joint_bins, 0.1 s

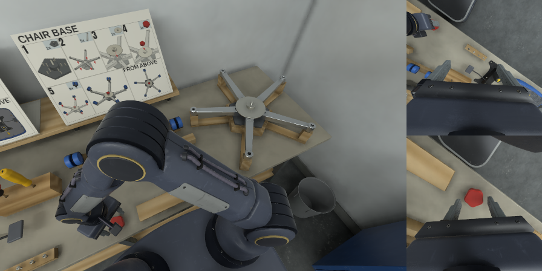R joints -61 64 -1 93 -12 41 31, 270 194 828, -1 0 -100, -64 77 0, 62. L joints -21 -26 -36 110 -35 87 17, 227 425 1083, 0 0 -100, -48 88 0, 110. Torso joints 505. Base. Camera 36 -28 1508, 51 -25 -82, -43 -90 0

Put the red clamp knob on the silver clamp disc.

129 132 127 128 127 124 128 143 128 128 128 128 128 128 128 255 128 128 128 128
